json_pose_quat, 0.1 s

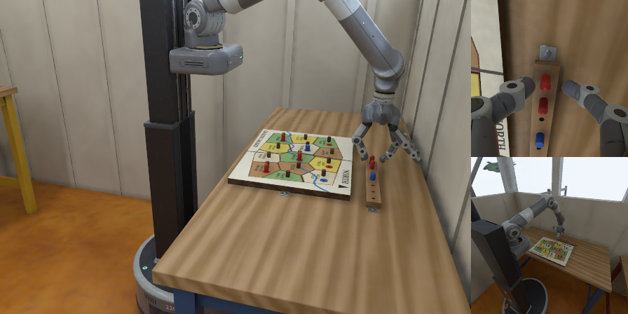R 686 -149 50, 0 0 -100, 100 5 0, 33, tips 0 -30 176, 30 125 157, 0 26 178, -30 122 159. Base. Camera 586 -1352 517, -27 88 -39, 96 29 1
{"arm": {"position": [0.686, -0.149, 0.050], "rotation": [0.000, -0.688, -0.725, 0.000], "gripper": 0.033, "thumb": [0.000, -0.030, 0.176], "index": [0.030, 0.125, 0.157], "middle": [0.000, 0.026, 0.178], "ring": [-0.030, 0.122, 0.159]}, "base": [0.000, 0.000, 0.000]}

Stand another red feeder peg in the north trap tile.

{"arm": {"position": [0.685, -0.149, 0.046], "gripper": 0.026, "thumb": [0.000, -0.026, 0.174], "index": [0.030, 0.123, 0.159], "middle": [0.000, 0.019, 0.176], "ring": [-0.030, 0.123, 0.159]}}
